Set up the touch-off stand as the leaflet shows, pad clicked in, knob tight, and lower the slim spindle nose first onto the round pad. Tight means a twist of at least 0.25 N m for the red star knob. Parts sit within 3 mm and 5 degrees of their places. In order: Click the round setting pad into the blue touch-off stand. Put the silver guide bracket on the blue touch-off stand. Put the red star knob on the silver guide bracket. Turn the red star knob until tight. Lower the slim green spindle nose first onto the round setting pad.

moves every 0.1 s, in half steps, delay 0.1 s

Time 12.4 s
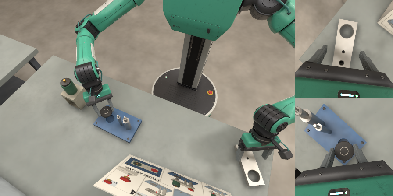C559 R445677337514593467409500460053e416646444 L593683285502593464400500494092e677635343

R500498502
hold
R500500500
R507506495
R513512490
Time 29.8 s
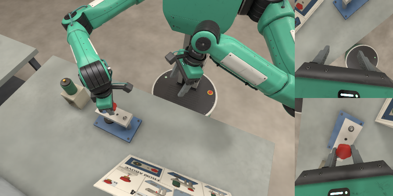C559 R461653327500600501514501401038e424616409 L522637343470595493476500597080e617621316

R512498481
R507498493
hold
hold
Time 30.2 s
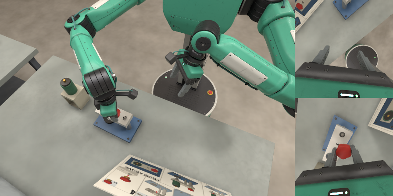C559 R463653322500600500515500401038e426616407 L522637343470595493477500597080e617621316

R514500504
R526502505
R534506506
R535510506
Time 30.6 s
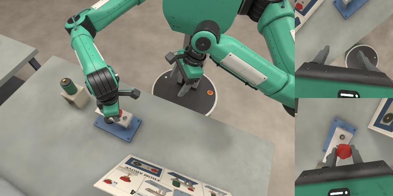C559 R467654323500600500515500401038e427617406 L522637343470595493476500597080e617621316

R524514505
R510518503
R502518502
R500516504
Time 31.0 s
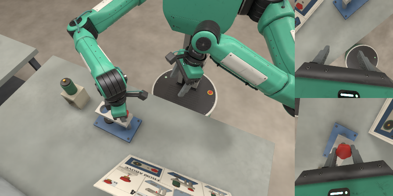C559 R471658323500600500515500401038e428619406 L522637343470595493476500597080e617621316

R500512504
R502514502
hold
hold
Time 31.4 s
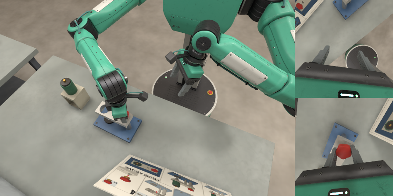C559 R471659323500600499515499401038e428619406 L522637343470595493477500597080e617621316

hold
R500506504
R500498504
R500496504
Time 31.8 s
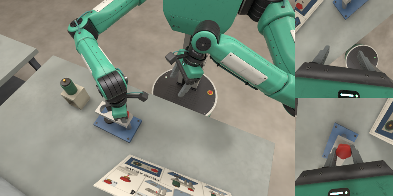C559 R471659323500600500515500401038e428619406 L522637343470595493476500597080e617621316

hold
R500500504
R500506502
R502510502
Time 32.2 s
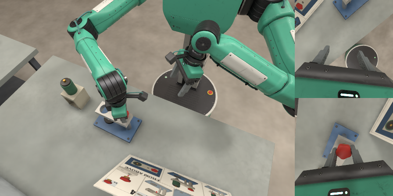C559 R471660324500600500515500401038e428620406 L522637343470595493476500597080e617621316

R502508502
R502504502
R502500502500498500500
hold
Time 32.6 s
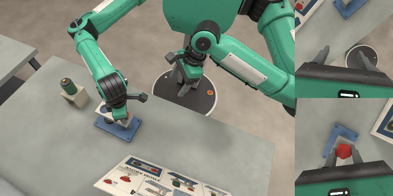C559 R470661324500600500516500401038e428620406 L522637343470595493477500597080e617621316

R502500502500500500500
R502500502500506500500
R502500502500536500500
R502500502500572500500
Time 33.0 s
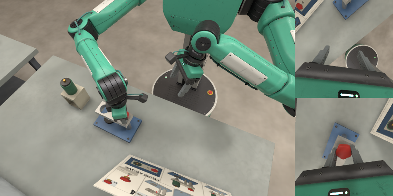C559 R470661324500600500504500400038e428620406 L522637343470595493477500597080e617621316

R502500502500594500500
R502500500500604502500
R502500500500608502500
R502500500500608500500
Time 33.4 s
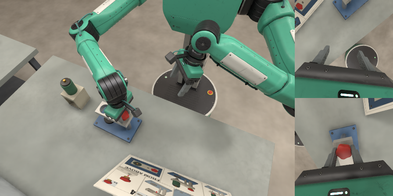C559 R471661324500600500434500425038e429623406 L522637343470595493477500597080e617621316

R502500500500608500500e502500498
R500500500500608502500
R500500498500610502500
R500500498500610502500
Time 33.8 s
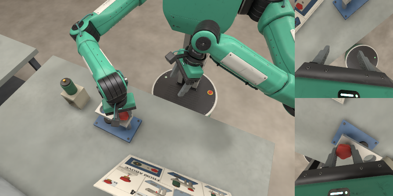C559 R471661324501600500400501498038e429624406 L522637343470595493477500597080e617621316

R498500498500608502500
R498500498500608502500e500490496
R498500498500610504500
R498500500500610504500
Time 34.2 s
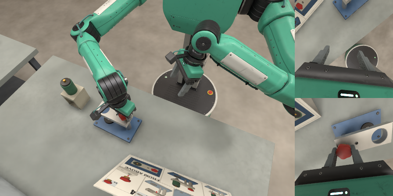C559 R471661324501600499439501579038e429624406 L522637343470595493476500597080e617621316

R496500500502610502500
R496500500502608502500e505500495
R496500500502608502500e498482496
R496500502502608502500
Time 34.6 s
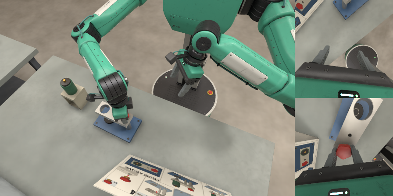C559 R471661324501600499507501600038e429624406 L522637343470595493476500597080e617621316

R496500502502600502500
R496500502504586502500
R496500503502552500500
hold
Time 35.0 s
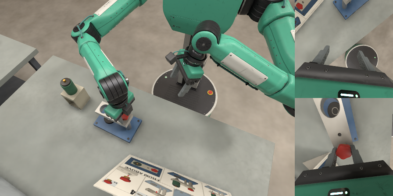C559 R471661323500600499563501578038e429625406 L522637343470595493476500597080e617621316

R498500504502504500500
hold
hold
R500498502500500500500
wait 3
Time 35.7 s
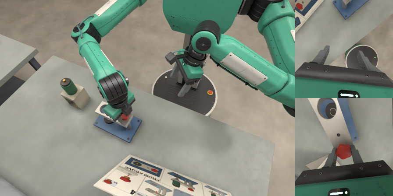C559 R471661323500600499563501578038e429625406 L522637343470595493477500597080e617621316

R498500504500492500514
R495500505502480500512
R498500504502446500500
R500498502500412500500
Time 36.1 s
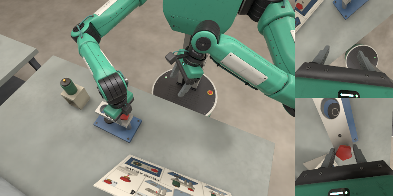C559 R470661324500600500545500589050e429624406 L522637343470595493477500597080e617621316

R502498502500398498500
R502498502500394498500
R500498502500392500500
R500498502500392500500
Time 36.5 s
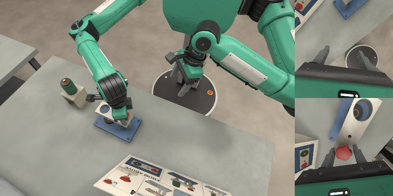C559 R471662324500600500466500594050e428621406 L522637343470595493477500597080e617621316

R500498502500394500500
R500496502498394498500
R502496502498392498500
R502498502500392500500
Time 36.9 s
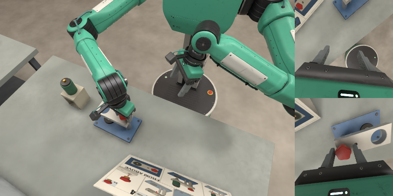C559 R470661324500600500408500539050e427619406 L522637343470595493477500597080e617621316

R502498500500392500500
R500498500500392500500
R500498502500394498500
R502498504500394498500
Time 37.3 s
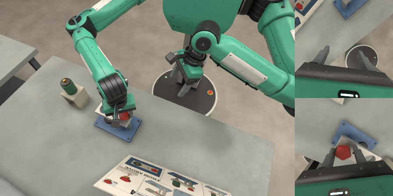C559 R470661324500600500414500449050e427616406 L522637343470595493476500597080e617621316

R502498502500392500500
R500498502500392500500
R500498502500394498500
R502498502500394498500
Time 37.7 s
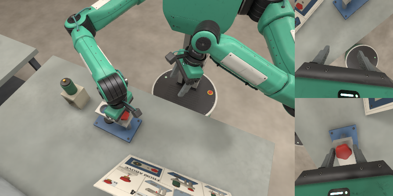C559 R470661324500600500480500402050e427615406 L522637343470595493477500597080e617621316

R502498502500392498500
R502498502500392500500
R500498502500392500500
R500498502500394498500
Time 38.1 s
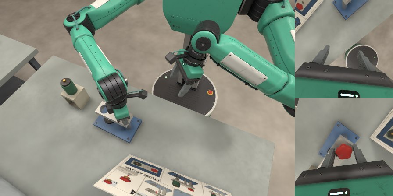C559 R470661324500600500559501419050e427613406 L522637343470595493476500597080e617621316

R500498502500398498500
R502498502500408500484
R502498502500442500500
R502498500500482500500
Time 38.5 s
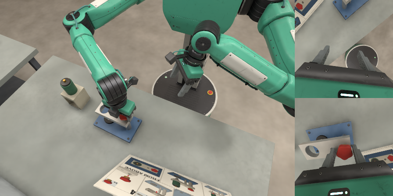C559 R471662324500600500593500462038e427612406 L522637343470595493476500597080e617621316

R498498502500530500500
R498498502500568500500
R498498502500590502500
R498498502500602502500
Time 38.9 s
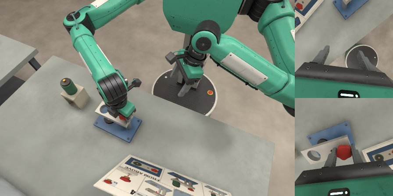C559 R471662324500600500561500421038e427613406 L522637343470595493476500597080e617621316

R498498502500606502500
R498498502500606502500
R498498502500606502500
R498498502500606502500
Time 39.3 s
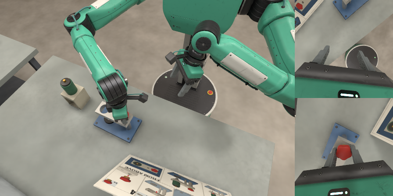C559 R471662324500600500496500400038e427614406 L522637343470595493476500597080e617621316

R498498502500606502500
R498498502500606502500
R498498502500606502500
R498498502500606500500
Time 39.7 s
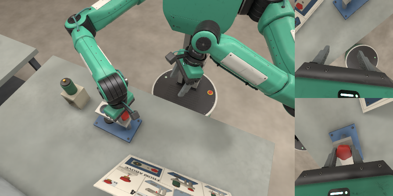C559 R471662324500600500426500433038e427616406 L522637343470595493476500597080e617621316

R498498502500606500500
R498498502500606502500
R498498502500606502500
R498498502500606502500
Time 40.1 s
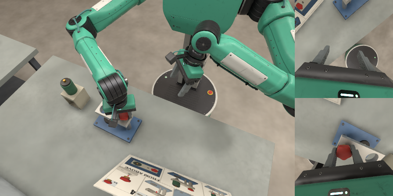C559 R471662324501600500400501506038e427618406 L522637343470595493476500597080e617621316

R498498502500606502500
R498498502500606502500
R498498502502606502500
R498498502502606502500
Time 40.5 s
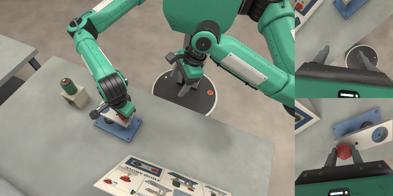C559 R471662324501600500435501576038e428620406 L522637343470595493476500597080e617621316

R498498502500606502500
R498498502500606502500
R498498502502606502500
R498498502502604502500
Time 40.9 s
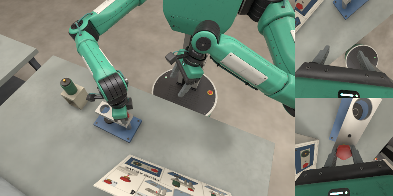C559 R471662324500600500519500598038e428622406 L522637343470595493476500597080e617621316

R498498502502598502500
R498498502500584500500
R498498504500550500500
hold
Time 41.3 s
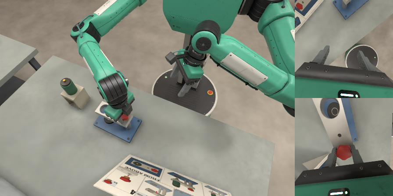C559 R471662324500600500562500578038e429624406 L522637343470595493476500597080e617621316

hold
hold
R498498502500494500514
R498498502500480500512
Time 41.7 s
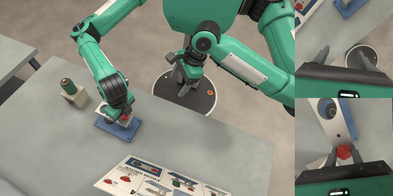C559 R471662324500600500561500579048e429624406 L522637343470595493476500597080e617621316

R500498504500446500500
R502498502500414500500
R500498502500398500500
R500498502500394500500
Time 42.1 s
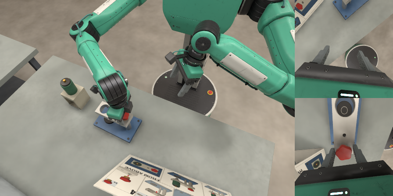C559 R470662324500600500507500600050e428622406 L522637343470595493477500597080e617621316

R500498502500394498500
R502498502500392498500
R500498502500392500500
R500498502500392500500
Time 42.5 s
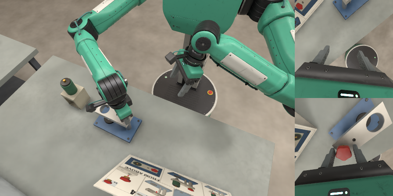C559 R470662324500600500424500565050e428619406 L522637343470595493476500597080e617621316

R502498502500394500500
R502498502498394498500
R500498502498392498500
R500498502500392500500
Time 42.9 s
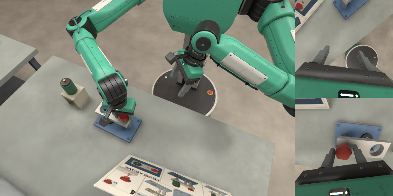C559 R470662324500600500400500498050e427617406 L522637343470595493476500597080e617621316

R502496502500392500500
R502498502500394498500
R502498502500394498500
R500498500500392500500
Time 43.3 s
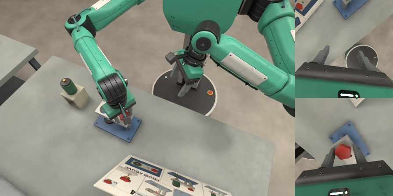C559 R470662324500600500442500418050e427615406 L522637343470595493476500597080e617621316

R500498500500392500500
R502498502500392498500
R502498504500392498500
R502498502500394500500
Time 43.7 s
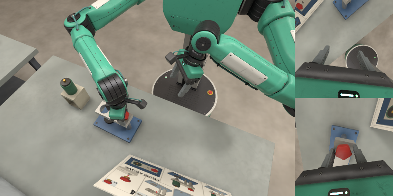C559 R470662324500600500512500401050e427614406 L522637343470595493476500597080e617621316

R500498502500394500500
R500498502500394498500
R500498502500398498500
R502496502500408500484
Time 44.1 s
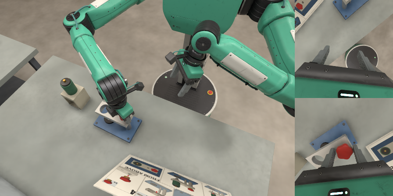C559 R470662324500600500585500447050e426612406 L522637343470595493477500597080e617621316

R502496502500442500500
R500498502500482500500
R498498504500528500500
R498498504500568500500
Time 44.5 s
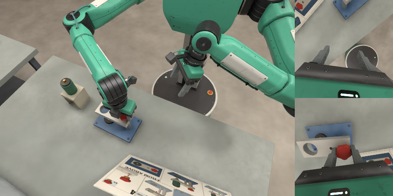C559 R471662324500600500589500454039e426612406 L522637343470595493476500597080e617621316

R498498504500590502500
R498498502500602502500
R498498502500606502500
R498498502500606502500
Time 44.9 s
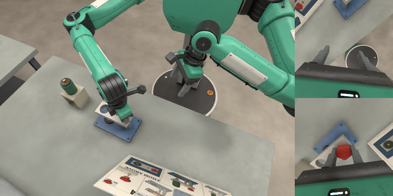C559 R471662324500600500535500406039e427613406 L522637343470595493477500597080e617621316

R498498502500604502500
R498498502500604500500
R498498502500606500500
R498498502500606502500
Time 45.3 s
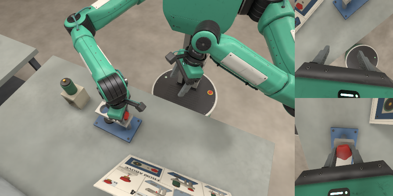C559 R471662324501600500457500410039e427615406 L522637343470595493477500597080e617621316

R498498502500606502500
R498498502500606502500
R498498502500606502500
R498498502500604502500
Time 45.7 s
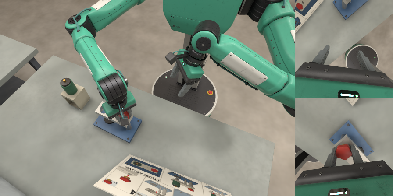C559 R471662324500600500405500468039e427616406 L522637343470595493476500597080e617621316

R498498502500604502500
R498498502500606502500
R498498502500606502500
R498498502500606502500
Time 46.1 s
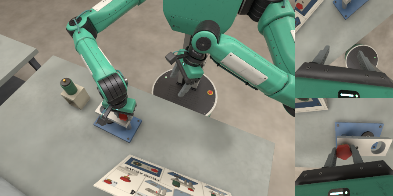C559 R471662324501600500416501554039e427619406 L522637343470595493476500597080e617621316

R498498502502606502500
R496498502502604502500
R496498502502604502500
R496498502502606502500
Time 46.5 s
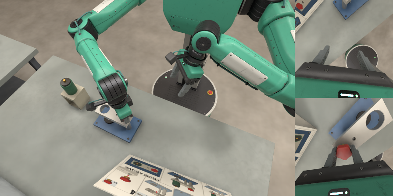C559 R471662324501600500479501598039e428621406 L522637343470595493476500597080e617621316

R496498502502606502500
R496498502502604502500
R496500503502596502500
R498500504502584502500
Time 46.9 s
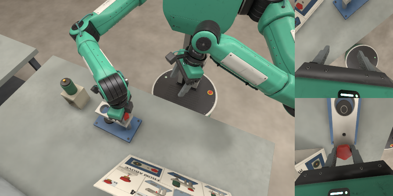C559 R471662324500600499551500586039e429623406 L522637343470595493476500597080e617621316

R498498504502550502500
R498498504500518500500
hold
hold
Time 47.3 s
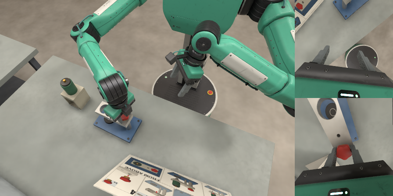C559 R471662324500600500563500578038e429624406 L522637343470595493477500597080e617621316

R500498502500500500500
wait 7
R500498502500498500514
R500498502500492500511
R498498504500482500500
R498498504500450500500
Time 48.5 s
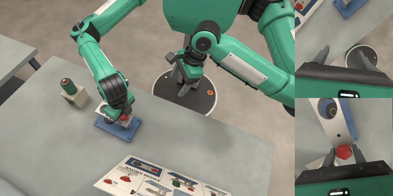C559 R471662324500600500557500582049e429624406 L522637343470595493477500597080e617621316

R500498502500416500500
R502498502500402500500
R502498502500398500500
R502498502500398500500
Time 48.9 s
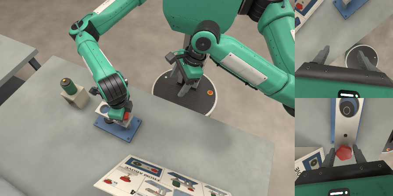C559 R471662324500600500500500600050e428621406 L522637343470595493477500597080e617621316

R500498502500398500500
R500498502500398500500
R500498502500398498500
R502498502500398498500
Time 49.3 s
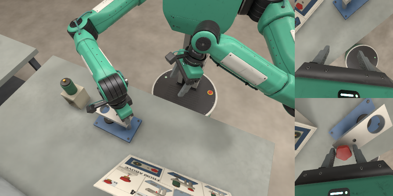C559 R471662324500600500429500570050e427619406 L522637343470595493477500597080e617621316

R502498500500398500500
R502498500500398500500
R500498502500398498500
R500498504500398498500
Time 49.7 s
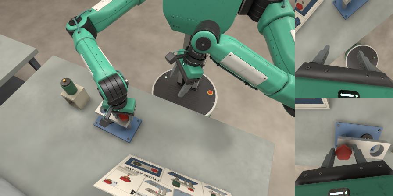C559 R471662324500600500401500489050e427617406 L522637343470595493476500597080e617621316

R500498502498398498500
R502498502498398500500
R502498502500398500500
R502496502500398500500
